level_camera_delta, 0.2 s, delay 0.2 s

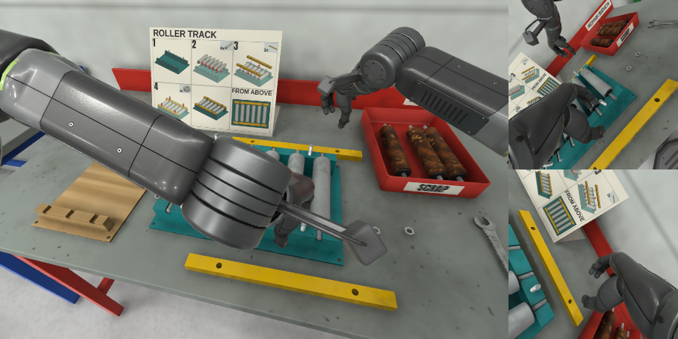R 193 335 518, 12 98 14, -29 -10 95, 45, tips 15 17 124, 24 76 126, 6 76 125, -10 40 66, -21 39 60. L 48 341 209, 1 100 1, -49 1 -87, 45, tips 15 -17 124, 23 -77 126, 6 -77 125, -10 -40 66, -22 -39 59. Base. Camera 458, -2 71 71, 100 3 0

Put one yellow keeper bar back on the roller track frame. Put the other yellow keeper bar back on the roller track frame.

R458495508494529508499t500500500i500501500m500500500l500500500 L495501470500471501499t500500500i500501500m500501500r500500500l500499500 B500500500
